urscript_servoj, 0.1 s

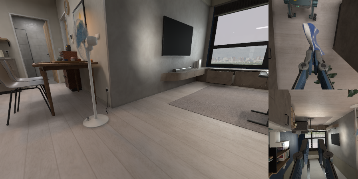R joints 29 -2 -28 128 -14 -94 18, 534 -67 1045, 88 8 -46, -9 100 -1, 19. L joints 119 31 -100 98 120 -97 68, 438 122 1107, -18 5 -98, -4 100 6, 2. Torso joints 351. Base. Camera 2085 207 788, 62 74 -26, 76 -65 -2
servoj([0.5047, -0.0416, -0.4935, 2.2401, -0.2412, -1.6468, 0.3135]) # right
rq_move(206) # right
servoj([2.0707, 0.5456, -1.7540, 1.7052, 2.0994, -1.7010, 1.1833]) # left
rq_move(248) # left
set_torso([0.351])
set_base([0.000, 0.000, 0.0000])

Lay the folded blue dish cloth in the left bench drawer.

servoj([0.5044, -0.0420, -0.4949, 2.2417, -0.2425, -1.6482, 0.3136]) # right
servoj([2.0717, 0.5477, -1.7537, 1.7082, 2.1000, -1.7005, 1.1855]) # left
rq_move(255) # left
set_base([0.057, -0.017, 0.0058])
